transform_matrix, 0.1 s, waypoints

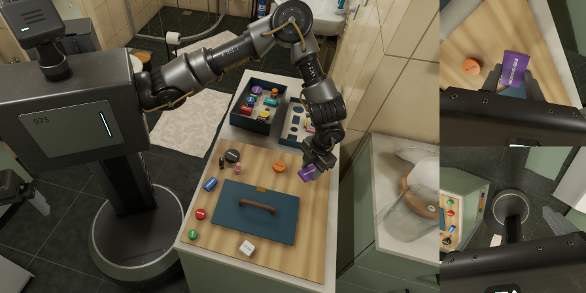R 371 -110 330, 0 0 -100, 0 -100 0, 110. L 304 673 88, 0 0 -100, 98 18 0, 43. Camera 741 224 868, -62 18 -77, 28 96 0
right matrix: 1.000 0.000 -0.001 0.371 0.000 -1.000 0.001 -0.110 -0.001 -0.001 -1.000 0.330; gripper: 0.110
left matrix: -0.180 0.984 0.002 0.304 0.984 0.180 -0.003 0.673 -0.003 0.001 -1.000 0.088; gripper: 0.043

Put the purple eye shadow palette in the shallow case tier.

right matrix: 1.000 -0.007 0.000 0.371 -0.007 -1.000 0.000 -0.110 0.000 0.000 -1.000 0.330
left matrix: -0.348 0.937 -0.003 0.255 0.937 0.348 0.003 0.737 0.004 -0.002 -1.000 0.088; gripper: 0.033
